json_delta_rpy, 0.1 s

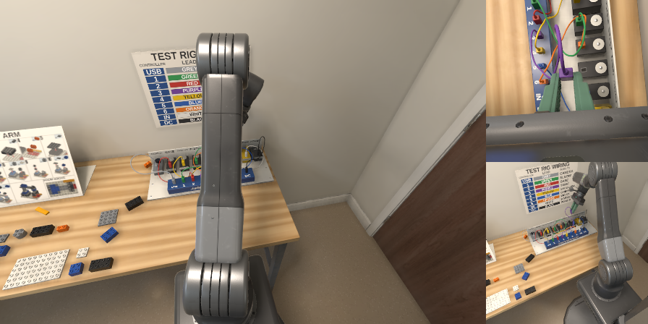R 638 -100 214, -3 48 -88, 100 -3 -6, 16. Base. Head -12 44. Camera -87 -18 755, 70 -15 -70, -21 -98 0

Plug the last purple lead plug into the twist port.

{"arm": {"position": {"x": 8.5, "y": 3.0, "z": -17.1}, "rotation": {"roll": 2.4, "pitch": -1.1, "yaw": 0.2}, "grip": 0.00}}
